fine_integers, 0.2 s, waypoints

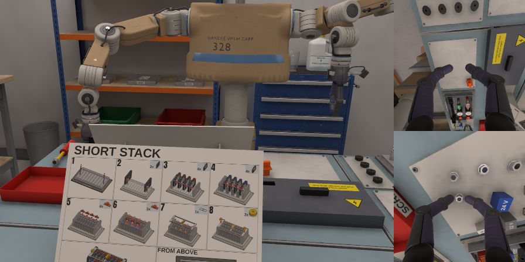R 401 -496 16, 0 1 -100, -92 38 0, 21, tips 0 -19 146, 0 18 147. L 347 330 226, 0 0 -100, 100 0 0, 24, tips 0 20 146, 0 -20 146. Base. Camera 1551 25 537, -94 -12 -32, -13 99 1
40106,-49644,1639,-17425,26087,47,2083,0,-1908,14580,0,1835,14664,34748,33037,22611,-22262,-22160,6,2415,0,2033,14565,0,-2042,14617,0,0,0

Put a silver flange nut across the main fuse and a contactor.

40093,-49659,1652,-17507,26026,22,657,0,-1186,14579,0,991,14668,34732,33028,22621,-22404,-22063,137,2365,0,2041,14564,0,-2052,14612,-5,76,0
